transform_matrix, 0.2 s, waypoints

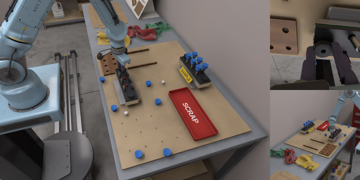R 481 102 99, 0 0 -100, 32 -95 0, 26. Base. Camera 368 -617 683, 18 66 -73, 96 -27 -2
matrix: 0.948 0.318 0.001 0.481 0.318 -0.948 0.001 0.102 0.001 0.000 -1.000 0.099; gripper: 0.026
base: 0.000 0.000 0.000

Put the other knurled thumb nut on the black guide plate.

matrix: 0.981 -0.196 0.001 0.487 -0.196 -0.981 0.000 0.102 0.001 -0.001 -1.000 0.098; gripper: 0.017
